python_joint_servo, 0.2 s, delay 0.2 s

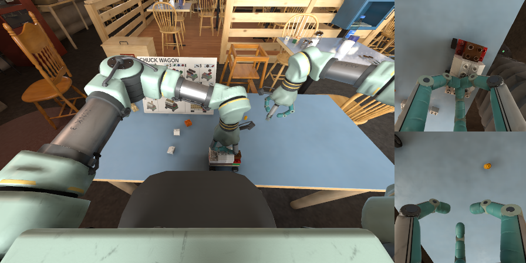R joints 102 51 -107 88 -112 98 -131, 534 -346 849, 0 0 -100, 73 -69 0, 40, tips 0 -28 133, 24 14 133, -25 14 133. L joints 95 -1 -100 102 -114 91 -59, 371 -108 818, -2 -5 -100, -70 -71 5, 0, tips 0 6 131, 6 -3 131, -5 -4 131. Torso joints 254. Base. Head 0 52. Camera 99 -2 1283, 62 0 -79, 0 -100 0
right.servo_j([1.777, 0.885, -1.875, 1.538, -1.962, 1.715, -2.286])
right.gripper.move(0.040)
right.move_thumb(0.000, -0.028, 0.133)
right.move_index(0.024, 0.014, 0.133)
right.move_middle(-0.025, 0.014, 0.133)
left.servo_j([1.654, -0.023, -1.739, 1.780, -1.993, 1.591, -1.031])
left.gripper.move(0.000)
left.move_thumb(0.000, 0.006, 0.131)
left.move_index(0.006, -0.003, 0.131)
left.move_middle(-0.005, -0.004, 0.131)
torso.move(0.254)
base.move(0.000, 0.000, 0.000)
head.move(-0.001, 0.901)

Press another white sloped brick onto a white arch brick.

right.servo_j([1.778, 0.885, -1.875, 1.538, -1.962, 1.716, -2.287])
right.move_middle(-0.024, 0.014, 0.133)
left.servo_j([1.653, -0.020, -1.744, 1.785, -1.992, 1.590, -1.030])
left.move_thumb(0.000, -0.004, 0.126)
left.move_index(-0.007, 0.004, 0.122)
left.move_middle(0.008, 0.005, 0.122)
head.move(0.002, 0.900)
